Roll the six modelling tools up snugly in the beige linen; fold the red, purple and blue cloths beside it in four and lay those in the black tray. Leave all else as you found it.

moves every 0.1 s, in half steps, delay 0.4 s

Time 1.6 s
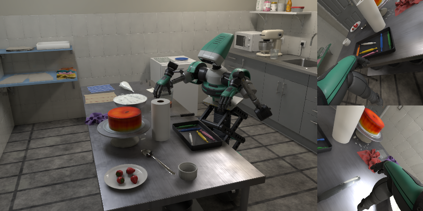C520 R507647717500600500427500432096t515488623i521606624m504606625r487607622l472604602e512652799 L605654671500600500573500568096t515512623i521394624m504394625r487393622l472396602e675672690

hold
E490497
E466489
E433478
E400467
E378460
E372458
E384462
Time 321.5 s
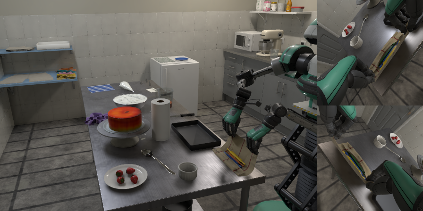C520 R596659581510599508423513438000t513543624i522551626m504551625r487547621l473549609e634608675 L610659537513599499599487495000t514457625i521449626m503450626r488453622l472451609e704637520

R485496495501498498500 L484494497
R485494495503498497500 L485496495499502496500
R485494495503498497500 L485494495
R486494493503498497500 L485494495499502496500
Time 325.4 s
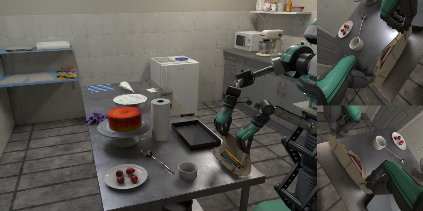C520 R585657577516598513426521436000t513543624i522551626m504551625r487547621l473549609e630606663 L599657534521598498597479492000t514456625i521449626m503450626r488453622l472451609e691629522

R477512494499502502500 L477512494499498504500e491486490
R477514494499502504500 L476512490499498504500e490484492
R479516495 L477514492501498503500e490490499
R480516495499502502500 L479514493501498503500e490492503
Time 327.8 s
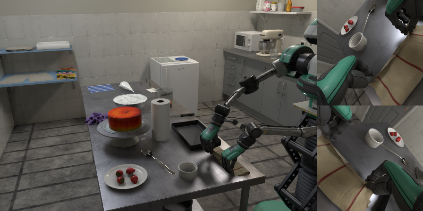C520 R566679572507600506419510442000t513543624i522551626m504551625r487547621l473549609e633612650 L581680529509600499600491500000t514457625i521449626m503450626r488453622l472451609e685626527

R502504501 L502504501499498502500
hold
hold
hold
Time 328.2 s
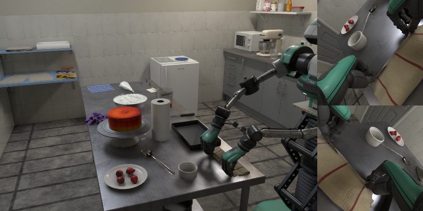C520 R566682572506600505419507443000t513543624i522551626m504551625r487547621l473549609e634613650 L581683529507600500600493501000t514457625i521449626m503450626r488453622l472451609e686627527

hold
hold
hold
hold
hold
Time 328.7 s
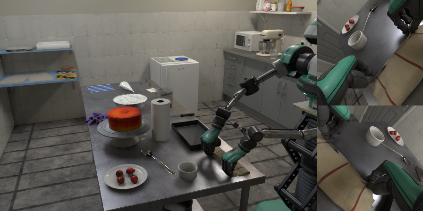C520 R567683572506600504418507443000t513543624i522551626m504551625r487547621l473549609e634613650 L581683529506600499600494502000t514457625i521449626m503450626r488453622l472451609e686628527

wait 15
R500494500 L500496500
R502490501 L502490501501502498500
R502480501501498498500 L503480499501502496500
R502472501503496497500 L503472499501502496500
R502464501503496497500 L503464499499504496500
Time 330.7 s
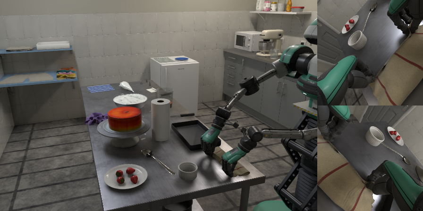C520 R567682572506600504418507443000t513543624i522551626m504551625r487547621l473549609e634613650 L581683529507600499600493502000t514457625i521449626m503450626r488453622l472451609e686628527

R504460499504496495500 L505460498500506494500
R508460503 L509458499500504494500
R512458502501496496500 L512460502501504496500
R519460507 L518462504501504496500e507496479
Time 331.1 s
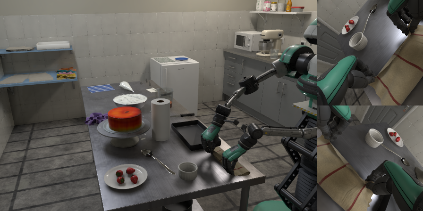C520 R567676572507600506420510441000t513543624i522551626m504551625r487547621l473549609e633611651 L582676529510600499600490499000t514457625i521449626m503450626r488453622l472451609e686626526

R525462509501498498500 L523462506e512498477
R531466509 L529464508500500500500
R535470510499500502500 L535470510499500504500
R538474513496500505500 L538476511500498506500
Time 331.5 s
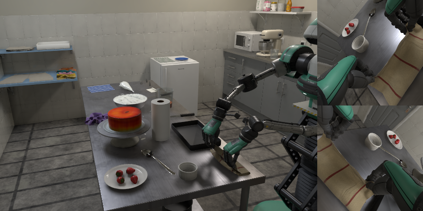C520 R570669573509599507421512439000t513543624i522551626m504551625r487547621l473549609e631609655 L584669529512599500599488496000t514456625i521449626m503450626r488453622l472451609e686625523

R540476514493502508500 L542478515501498509500
R542482515492504512500 L542482513502498513500
R542488515489504513500e512504551 L543488511500498517500
R542496515488504517500 L543496511501496522500
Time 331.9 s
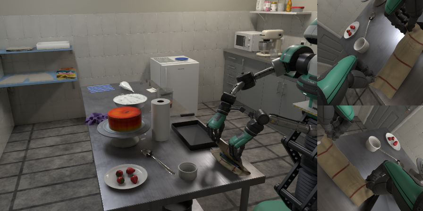C520 R576662575507600506421510439000t513543624i522551626m504551625r487547621l473549609e632608663 L591663531510600499599490497000t514456625i521449626m503450626r488453622l472451609e692628519

R542502515487504519500 L544502513500496523500
R543508515484502522500 L543506511499496527500
R542510515483504524500 L543508511500496530500
R540514514483504524500 L540512512500496530500
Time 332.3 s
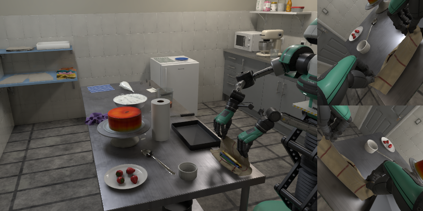C520 R584659578497600499419497441000t513543624i522551626m504551625r487547621l473549609e634610674 L599660534497600500600503499000t514456625i521449626m503450626r488453622l472451609e705635516

R538516513483504524500 L537516511500496530500
R533520514483504524500 L533520509498494529500
R530524511483504524500 L530524511498494529500
R526528509485504524500 L528526510498496529500
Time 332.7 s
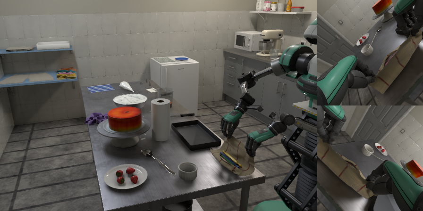C520 R593662581478596486420474446000t513543624i522550626m504551625r487547621l473549609e641615683 L608662537474597499596526502000t514456625i521449626m503450626r488453622l472451609e722641516

R526528509484504526500e539530516 L527528507498496529500
R526526511484504526500 L527528507498496529500
R524526510484504526500 L526528509498496529500
R522530510485506524500 L525530509498494529500
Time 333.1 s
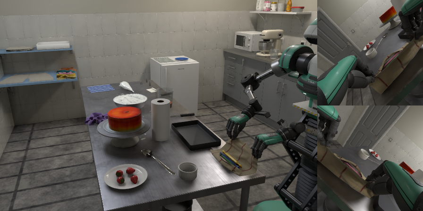C520 R599666582461589476425454452000t513543624i522551626m504551625r487547621l473549609e650621689 L614666538454589497589546505000t514456625i521449626m503450626r488453622l472451609e738644521

R523532508484506526500 L523532508498494531500
R521532507484506526500 L523534508498494531500
R521532505484504526500 L523536508496494528500
R519530507488504523500 L519532507496496524500
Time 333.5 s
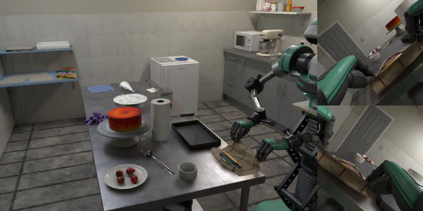C520 R603671584447579469432438460000t513543624i522551626m504551625r487547621l473549609e658627691 L618671540439579495579561507000t514456624i521449626m503450626r488453622l472451609e750647534

R515526505491504520500 L515528505497496522500
R510518501493504514500 L510520501498496516500
R508514501495502509500 L508514503500498511500
L502504501500498506500e498500506
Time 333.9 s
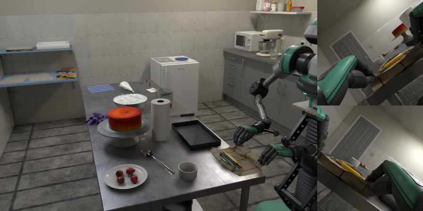C520 R607677585433564463444423469000t513543624i522551626m504551625r487547621l473549609e665634689 L622677541424565491564576508000t514455624i521449626m503450626r488453622l472451609e755648556

R500502500499500502500
L500498500500500500500
hold
L500500500
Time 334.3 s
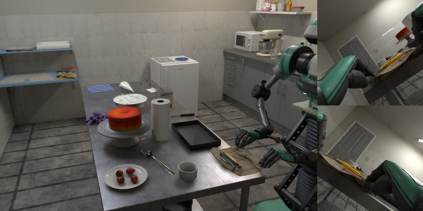C520 R609680586428558462449418473000t513543624i522551626m504551625r487547621l473549609e667636687 L623680542419558489557582508000t514455624i521449626m503450626r488453622l472451609e754647563

hold
hold
hold
hold
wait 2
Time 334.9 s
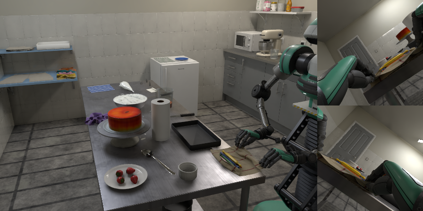C520 R608680586427557462449418473000t513543624i522551626m504551625r487547621l473549609e667636687 L623680542419558489557582508000t514455624i521449626m503450626r488453622l472451609e754647563

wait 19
R502502501t506529485i497482492m500492496r500502501l499502500
R504504501t504511494i499498498m500502498r500508501l497509501
R504506499t502490500i499511500m500514501r499520502l499517501
R504506499t502481501i499516500m501513500r499519500l500519500
R508504503t502478502i499517500m501515500r501514500l502512499
R511502504t500487501i499510500m500508500r501506499l501507499
R516498508t500496500i500503499m500504500r501502499
R522498510t500501500
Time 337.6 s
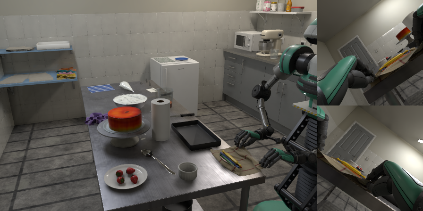C520 R609681586427557462450418473009t515536624i521560626m504562625r486563623l471564610e667636687 L623680542419558489557582508000t514455624i521449626m503450626r488453622l472451609e754647563

R525498509i500499500m500499500
R523498506e502496507
R513498505
hold
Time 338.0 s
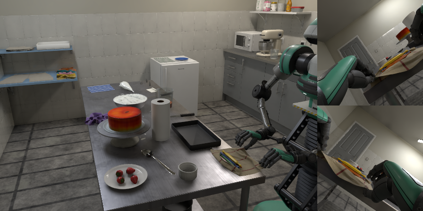C520 R612681587427557462449418473029t515524624i521569625m504569625r488569621l472571609e668636688 L623680542419558489557582508000t514455624i521449626m503450626r488453622l472451609e754647563

hold
hold
hold
hold
